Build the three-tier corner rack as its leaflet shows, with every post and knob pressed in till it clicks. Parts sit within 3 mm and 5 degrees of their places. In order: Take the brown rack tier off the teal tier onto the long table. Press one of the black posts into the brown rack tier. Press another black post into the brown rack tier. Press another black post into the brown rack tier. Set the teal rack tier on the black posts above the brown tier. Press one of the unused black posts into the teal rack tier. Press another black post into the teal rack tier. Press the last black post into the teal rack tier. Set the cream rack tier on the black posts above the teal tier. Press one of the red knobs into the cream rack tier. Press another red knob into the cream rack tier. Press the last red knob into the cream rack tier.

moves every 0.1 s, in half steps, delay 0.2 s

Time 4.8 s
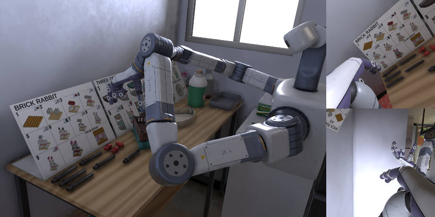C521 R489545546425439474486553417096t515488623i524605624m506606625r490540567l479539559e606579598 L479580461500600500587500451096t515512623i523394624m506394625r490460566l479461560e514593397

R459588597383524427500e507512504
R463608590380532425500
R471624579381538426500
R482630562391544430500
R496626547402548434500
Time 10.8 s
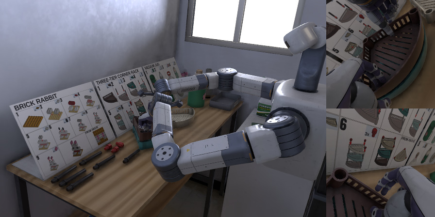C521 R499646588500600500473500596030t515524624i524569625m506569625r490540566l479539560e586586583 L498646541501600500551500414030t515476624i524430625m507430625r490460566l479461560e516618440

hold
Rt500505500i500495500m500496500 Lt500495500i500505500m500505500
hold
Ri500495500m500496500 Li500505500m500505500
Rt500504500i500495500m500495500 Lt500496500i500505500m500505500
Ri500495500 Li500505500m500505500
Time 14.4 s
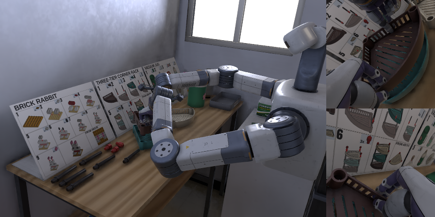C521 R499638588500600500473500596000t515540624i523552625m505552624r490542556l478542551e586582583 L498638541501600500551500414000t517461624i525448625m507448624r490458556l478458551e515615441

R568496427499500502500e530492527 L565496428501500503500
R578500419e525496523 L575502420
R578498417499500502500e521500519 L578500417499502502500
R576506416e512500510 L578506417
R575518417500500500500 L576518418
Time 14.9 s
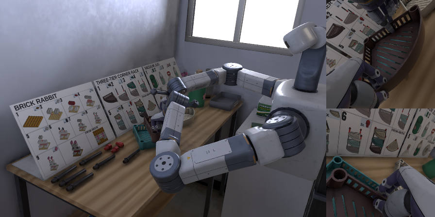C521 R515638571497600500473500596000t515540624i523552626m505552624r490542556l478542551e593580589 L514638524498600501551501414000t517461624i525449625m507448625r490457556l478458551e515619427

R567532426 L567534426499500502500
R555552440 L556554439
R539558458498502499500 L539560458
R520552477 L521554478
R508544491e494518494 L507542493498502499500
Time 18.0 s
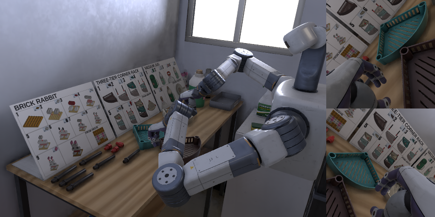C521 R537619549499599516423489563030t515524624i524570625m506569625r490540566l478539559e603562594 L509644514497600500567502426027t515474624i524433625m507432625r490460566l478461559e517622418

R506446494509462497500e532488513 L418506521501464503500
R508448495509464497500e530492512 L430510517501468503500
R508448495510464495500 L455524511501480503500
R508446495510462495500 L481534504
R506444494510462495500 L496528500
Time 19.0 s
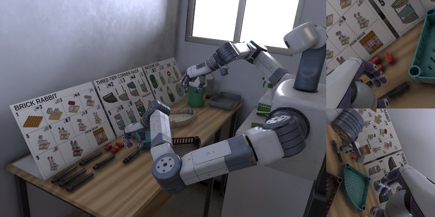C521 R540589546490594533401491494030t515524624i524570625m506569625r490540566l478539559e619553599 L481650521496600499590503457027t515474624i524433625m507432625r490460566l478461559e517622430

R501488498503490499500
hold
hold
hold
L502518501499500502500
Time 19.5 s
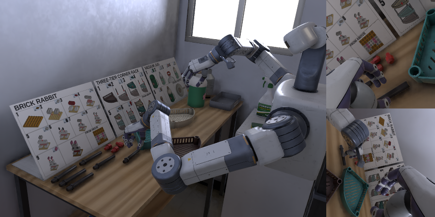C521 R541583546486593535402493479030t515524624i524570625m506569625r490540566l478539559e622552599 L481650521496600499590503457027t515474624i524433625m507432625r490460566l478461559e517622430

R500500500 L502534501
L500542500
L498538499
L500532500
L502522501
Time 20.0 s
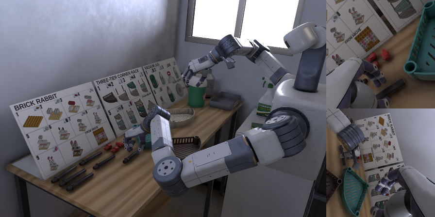C521 R541583546486593535402493479030t515524624i524570625m506569625r490540566l478539559e622552599 L481657521495600498590504457027t515474624i524433625m507432625r490460566l478461559e518624430

L500510500
L501506498498500499500
hold
hold
L498504499t500496500i500505500m500505500
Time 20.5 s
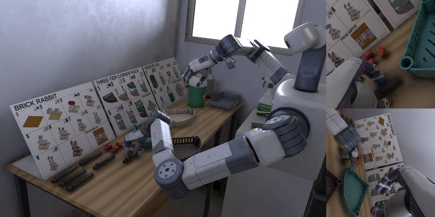C521 R541583546486593535402493479030t515524624i524570625m506569625r490540566l478539559e622552599 L481660521495600498590503457026t515473624i524433625m507432625r490460566l478461559e519626429

hold
Li500505500m500505500
Lt500495500i500505500m500505500
Li500505500m500505500
Lt500495500i500506500m500505500
Lt500494500i500506500m500505500
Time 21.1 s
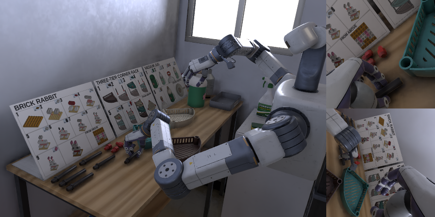C521 R541583546486593535402493479030t515524624i524570625m506569625r490540566l478539559e622552599 L481660521496600498590503457018t515471624i524439626m507439625r490460566l478461559e519626430

Lt501497499i500502499m499501499
Lt501490497i499503498m499503498r500500499l501500499
Lt502484495i498505497m499505497r500500497l501500497
Lt502481494i498507497m500507497
Lt502483495r500500497l501500497
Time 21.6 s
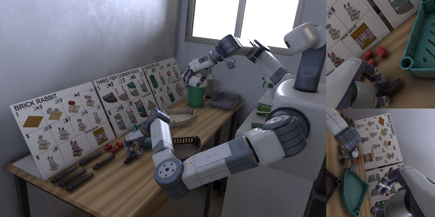C521 R541583546486593535402493479030t515524624i524570625m506569625r490540566l478539559e622552599 L481660521495600498590503457013t515471625i524443626m506442625r490460566l478461559e519626430

Li499508498r500500497
Ll501499498
Li499508497r500500497l500500498
hold
L498498499r500499497l500500498
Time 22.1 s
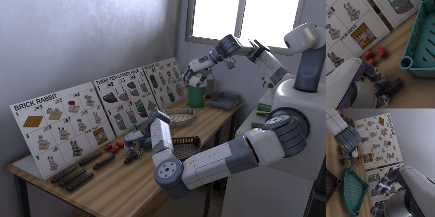C521 R541583546486593535402493479030t515524624i524570625m506569625r490540566l478539559e622552599 L481660521495600498590503457011t515469624i524443626m507443625r490460561l479461555e519626430

L498490499
L498472499e491484499
L500456500r500499499l500499499e487478501
Re504492498 L503452499e489478502
L503460499
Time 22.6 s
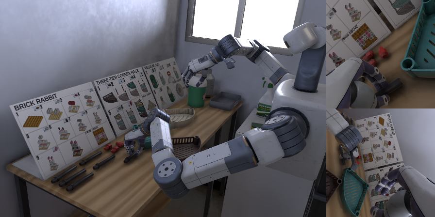C521 R541583546486593535402493479030t515524624i524570625m506569625r490540566l478539559e622552599 L481658521496600498590503457011t515469624i524443625m507443625r490459558l479460552e518625430

L500476500r499499499l500499499
hold
hold
hold
L505494503507502497500t502481494i498509497m499509496r500499500
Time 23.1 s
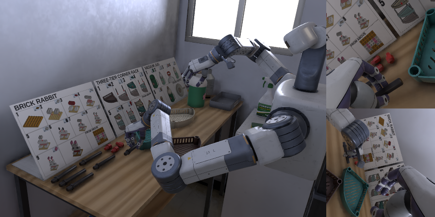C521 R541583546486593535402493479030t515524624i524570625m506569625r490540566l478539559e622551599 L481649521495600498590503457011t515469624i524443625m507443625r490458556l478459551e516621430

L508490505513502491500t503475491i497512496m499511495
L513486509520502487500t503474490m499512494
L517482511526504481500i498513495
L520480513530506479500
L520478513530506479500
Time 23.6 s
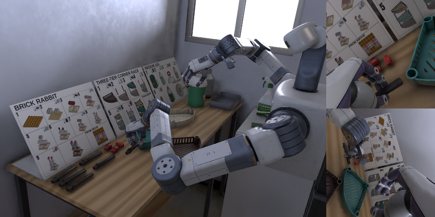C521 R541583546486593535402493479030t515524624i524570625m506569625r490540566l478539559e622551599 L483648522501600506590502456010t515468624i523443626m507443625r490457556l478459551e517622428

L520478513531506477500m498513494
L520478513533506478500
L522480514533506478500
L522480514531506477500
L521480516531506477500
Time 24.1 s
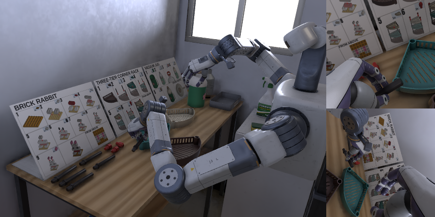C521 R541583546486593535402493479030t515524624i524570625m506569625r490540566l478539559e622551599 L489642527521592533587498451010t514468624i524443626m506443625r490457556l478459551e520627423

L521482516531504477500
L522482514531504477500e516522486
L522482514533506478500
L519482515533506478500
L522482517531506477500
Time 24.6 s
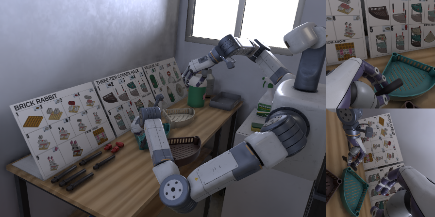C521 R541583546486593535402493479030t515524624i524570625m506569625r490540566l478539559e622551599 L496636532540573556584495446010t514468624i524443626m506443625r490457556l478459551e524633420

L522482517531506477500
L524482515533506478500
L524484515533504478500
L524484515530504479500
L522482517530506479500
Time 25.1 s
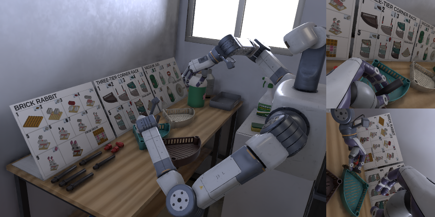C521 R541583546486593535402493479030t515524624i524570625m506569625r490540566l478539559e622551599 L502630537555544570580495440010t514468624i524443626m506443625r490457556l478459551e530641419

L521484519531506477500
L520486517529504481500
L517492514524504485500
L513506509516504489500
L508522505509502494500i496514494
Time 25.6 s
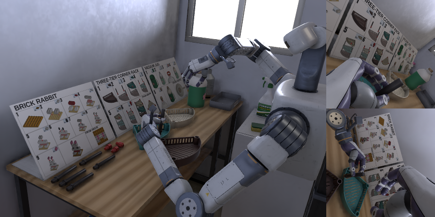C521 R541583546486593535402493479030t515524624i524570625m506569625r490540566l478539559e622551599 L508624541564513576577498436010t514468624i524443626m506443625r490457556l478459551e538649424

L503530502
L502528501
L500518500
hold
hold
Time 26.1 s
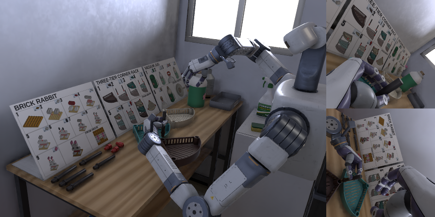C521 R541583546486593535402493479030t515524624i524570625m506569625r490540566l478539559e622551599 L510629542566503575575499434010t514468624i522443625m506443625r490457556l478459551e544654427

hold
L501502498503500499500
L500506496506500499500
L500510496506500499500
L499512497504500500500
L501512498
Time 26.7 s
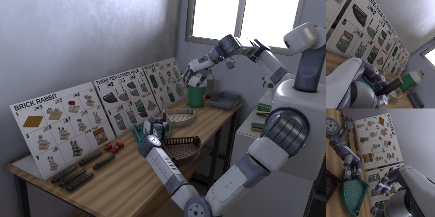C521 R541583546486593535402493479030t515524624i524570625m506569625r490540566l478539559e622551599 L510630542566502575575500434010t514468624i522443625m506443625r490457556l478459551e545655427

L500512500
L500508500
hold
hold
hold
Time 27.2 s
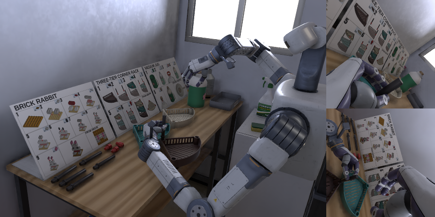C521 R541583546486593535402493479030t515524624i524570625m506569625r490540566l478539559e622551599 L510633542566500575575501434010t514468624i522443625m506443625r490457556l478459551e547656427

L500508500
L500518500
L502522501
L500520500
L500512500
L500508500t502475490
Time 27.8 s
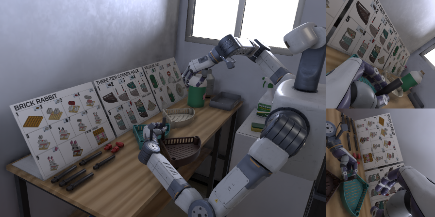C521 R541583546486593535402493479030t515524624i524570625m506569625r490540566l478539559e622551599 L510636542566500575575501434010t514468624i522443625m506443625r490457556l478459551e549657428

L500498500
L500488500
L500488500
L500492500
Li499513495
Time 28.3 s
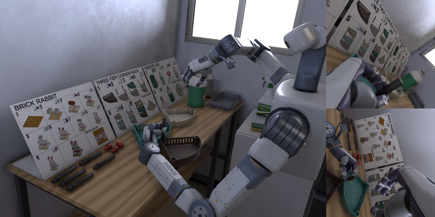C521 R541583546486593535402493479030t515524624i524570625m506569625r490540566l478539559e622551599 L510636542566500575575501434010t514468624i522443625m506443625r490457556l478459551e549657428

hold
Lt502480493i499510496m500510495
L500502500t500493499i499503499m500503499
L500504500t500501500i499499500m500499500
L498506499t500503500i499497500m499497500
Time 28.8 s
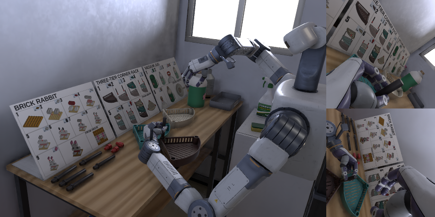C521 R541583546486593535402493479030t515524624i524570625m506569625r490540566l478539559e622551599 L510635542566500575575501434010t514468624i524443625m506443625r490457556l478459551e548656428

L494506494t500505500i499495500m499495500
L481504478t500507499i500490499m500490499r500501502l500500503
L468502465499500502500t501503499i500490499r500502506l500501503
L458500458492498505500t501501500i501494500m501496500r500500505l501502506
L451500461487498509500i501499501r500500502l500501503
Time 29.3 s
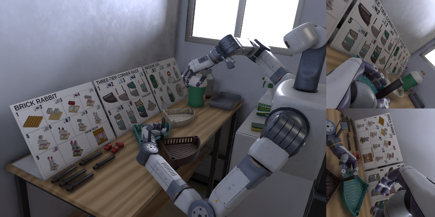C521 R541583546486593535402493479030t515524624i524570625m506569625r490540566l478539559e622551599 L508636539566500576576501434026t514475624i523434625m506434625r490458558l478459552e548656427

L447500468479496515500i500502500r500500502l500500503
L446502477473496520500t501499500i500502500r500500502l500500502
L448502481469496523500r500500502
L449502484469496523500r500500502l501500502
L449502484469494523500
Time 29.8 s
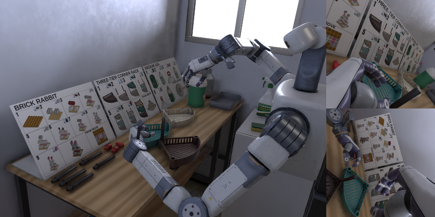C521 R541583546486593535402493479030t515524624i524570625m506569625r490540566l478539559e622551599 L494637530562521575577500436028t515475624i524432625m506432625r490459563l478460558e539650421

L449502484469494523500l501500501
L449500484469494523500r500501501
L449500484468494524500
L450502485469496523500r500501501
L450502485469496523500
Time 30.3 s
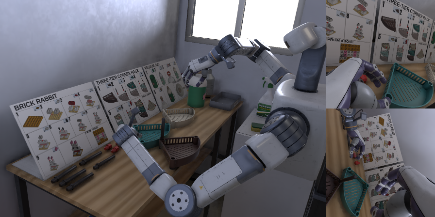C521 R541583546486593535402493479030t515524624i524570625m506569625r490540566l478539559e622551599 L481639526551554567580498441027t515474624i524432625m506432625r490459565l479461559e528638418

L450502485469494523500
L450502485469494523500
L450502485469494523500
L450504485469496523500
L451506487469496523500
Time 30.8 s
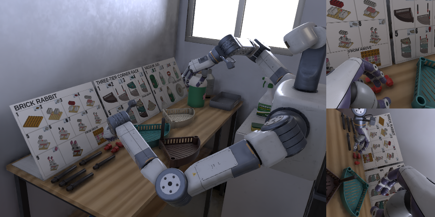C521 R541583546486593535402493479030t515524624i524570625m506569625r490540566l478539559e622551599 L467640521535579550583498445027t515474624i524432625m506432625r490460566l479461559e520627420

L451504487469494523500e480460520
L454506487469494523500
L452506486469494523500
L452508486469496523500
L449506486469496523500
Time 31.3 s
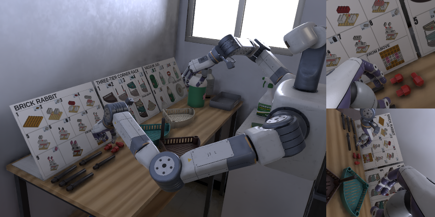C521 R541583546486593535402493479030t515524624i524570625m506569625r490540566l478539559e622551599 L453642516515595526586500449027t515474624i524432625m506432625r490460566l479461559e515617425

L453508489471494522500
L459512490473494520500
L474526493481498514500
L489536498
L498528499499500502500
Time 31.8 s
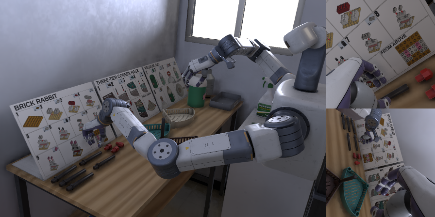C521 R541583546486593535402493479030t515524624i524570625m506569625r490540566l478539559e622551599 L440645512496600500588504452027t515474624i524432625m506432625r490460566l479461559e512611433

L500512500
hold
hold
L500516500
L498534499
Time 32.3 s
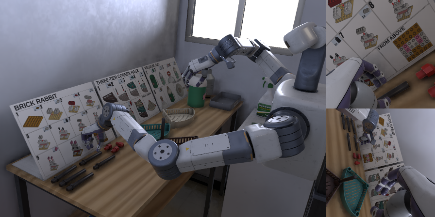C521 R541583546486593535402493479030t515524624i524570625m506569625r490540566l478539559e622551599 L439650512495600499588504452027t515474624i524432625m506432625r490460566l479461559e513613434

L497542498
L497540498
L500532500
L500522500
L500512500
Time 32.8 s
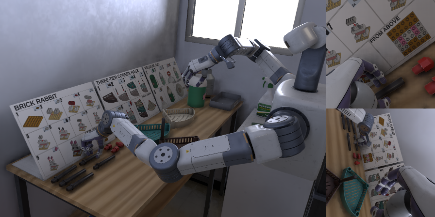C521 R541583546486593535402493479030t515524624i524570625m506569625r490540566l478539559e622551599 L439657511495600499588504452027t515474624i524432625m506432625r490460566l479461559e514616435

hold
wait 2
Lt500496500i500505500m500505500
hold
Li500505500m500505500
Lt500496500i500505500m500505500
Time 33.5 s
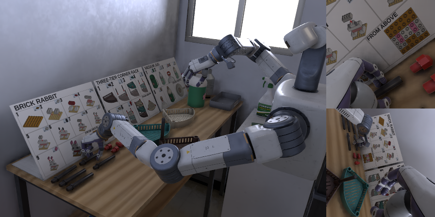C521 R541583546486593535402493479030t515524624i524570625m506569625r490540566l478539559e622551599 L439660511495600499588504452026t515474624i524433626m506433625r490460566l479461559e515617435

Lt500496500i500505500m500505500
Lt500495500i500506500m500505500
Lt500495500i500506500m500505500
Lt500499500i500501500m500503500
Lt501492498i499503498m500502498r500500499
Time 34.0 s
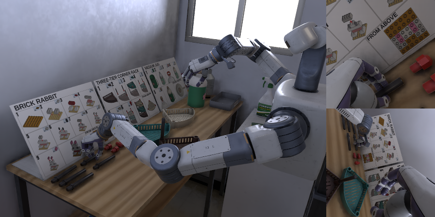C521 R541583546486593535402493479030t515524624i524570625m506569625r490540566l478539559e622551599 L439660511495600499588504452014t515471625i524442626m506441626r490460566l479461559e515617435

Lt501486496i498506497m499505497r500500497l500500497
Lt502481494i498508497m499506496
Lr500500497
Li499508497m500507497r500500497l501499498
L500502500l501499498
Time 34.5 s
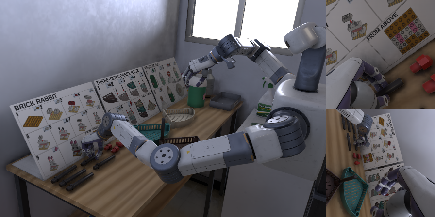C521 R541583546486593535402493479030t515524624i524570625m506569625r490540566l478539559e622551599 L439660511495600499588504452011t515469625i523443625m506443625r490460563l479460557e515617435

L500494500r500500497l500499498
L500480500
L500462500r500499497l500500498
L500454500
L502454501r500499498l500499498
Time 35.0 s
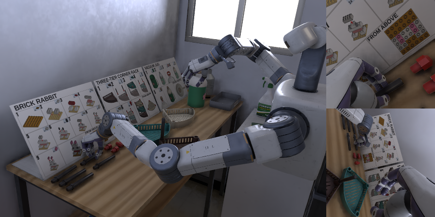C521 R541583546486593535402493479030t515524624i524570625m506569625r490540566l478539559e622551599 L439658511495600499588504452011t515469624i524443625m507443625r490460560l479459554e514616435

L502466501e492480495
L500484500e495486497
Lr500499499l500500499
hold
L502502501500502500500
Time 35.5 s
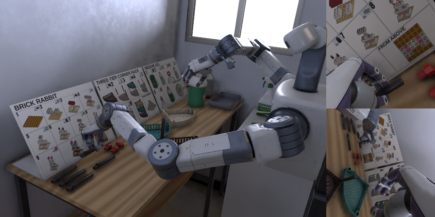C521 R541583546486593535402493479030t515524624i524570625m506569625r490540566l478539559e622551599 L439649511494600499588504452011t515469624i524443625m507443625r490459557l478458552e513612434

hold
hold
L512494496506500494500t502476491i497511496m499511495r499499500
L526488493513500491500t503474490i497513495m499512494
L543484489522500488500t503474490
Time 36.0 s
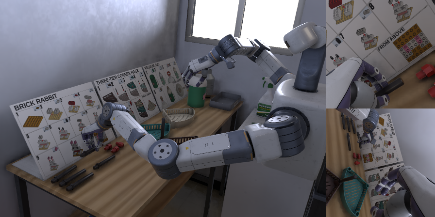C521 R541583546486593535402493479030t515524624i524570625m506569625r490540566l478539559e622551599 L439649512495600499587504451011t515469624i524443625m507443625r490458556l478458551e513612434

L555480488527500484500
L562478485529500481500
L566478486533500478500
L566480486533500478500
L565478487533500478500
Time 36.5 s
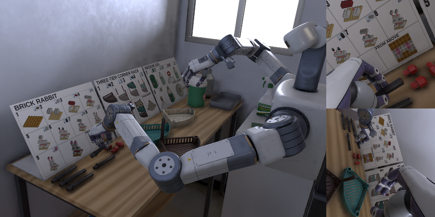C521 R541583546486593535402493479030t515524624i524570625m506569625r490540566l478539559e622551599 L451645510506598518588504452010t515468624i523443625m507443625r490457556l478458551e515617421

L567478488533502478500
L567480488533502478500
L568482487533500478500e529522440
L567482488533500478500
L568482487533502478500
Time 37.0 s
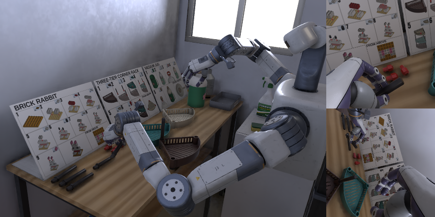C521 R541583546486593535402493479030t515524624i524570625m506569625r490540566l478539559e622551599 L470639508524585546588502452010t515468624i523443625m507443625r490457556l478458551e521625406

L567480488533502478500
L567482488533500478500
L567482488535500480500
L569484490535500480500
L569484490532502480500
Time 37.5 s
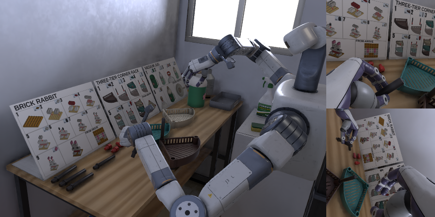C521 R541583546486593535402493479030t515524624i524570625m506569625r490540566l478539559e622551599 L488633505537562569588499453010t515468624i523443625m507443625r490457556l478458551e531631392

L569484490532502480500
L569484490532500480500
L570484491533500478500
L568484491532502480500
L559488493528502482500
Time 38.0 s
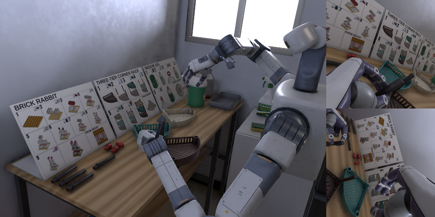C521 R541583546486593535402493479030t515524624i524570625m506569625r490540566l478539559e622551599 L507627503546532583588498452010t515468624i523443625m507443625r490457556l478458551e544637381

L548494495523500486500
L530508498514500493500
L516522498508500495500
L506528499
L502528501
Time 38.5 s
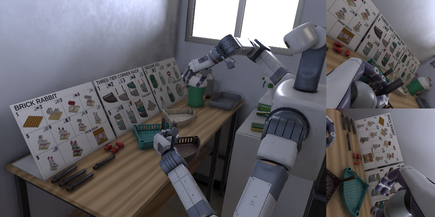C521 R541583546486593535402493479030t515524624i524570625m506569625r490540566l478539559e622551599 L521625501549506587587497451010t515468624i523443625m507443625r490457556l478458551e557643378

L499518502500502500500
L500506500
hold
hold
L499504497503500499500
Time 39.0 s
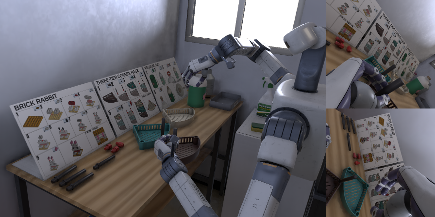C521 R541583546486593535402493479030t515524624i524570625m506569625r490540566l478539559e622551599 L521630501549504587587497451010t515468624i523443625m507443625r490457556l478458551e561647379

L499508494507500500500
L500512496507500500500
L501512498504500500500
L500512500
L498514499
